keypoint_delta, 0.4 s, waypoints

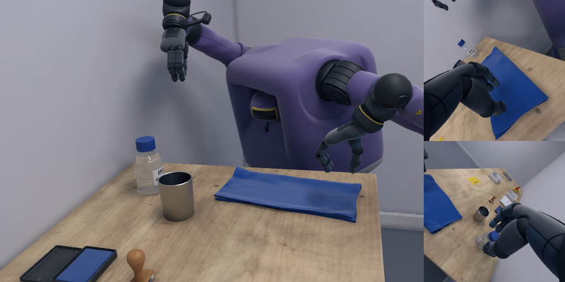R -96 196 1090, 0 100 0, -18 0 -98, 34, tips 17 16 105, 26 65 106, 7 65 106. L 252 390 871, 0 100 1, 90 1 -44, 34, tips 17 -15 105, 26 -65 107, 7 -65 107. Camera 478, -3 33 94, 100 8 0

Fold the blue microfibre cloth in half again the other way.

R499499501500501493501500502t500499500i500500500m500500500 L526523488495502500495500499t500500500i500500500m500500500
